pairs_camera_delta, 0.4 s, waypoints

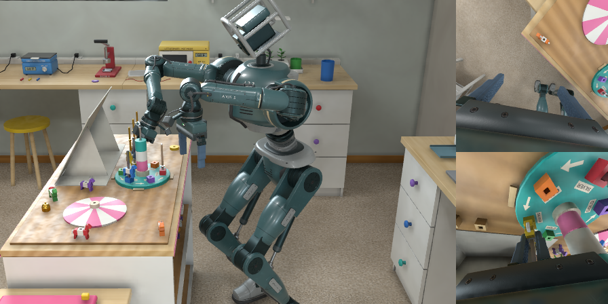R -364 10 2121, -43 90 10, 51 33 -80, 15. L -108 15 1636, 0 93 38, -50 -33 80, 110. Base. Camera 887, 0 -93 -38

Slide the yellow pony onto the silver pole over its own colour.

R: position x=+0 y=+1 z=+1 rotation rx=+0.2 ry=-0.3 rz=-0.7 grip=+15 | L: position x=+0 y=+0 z=+0
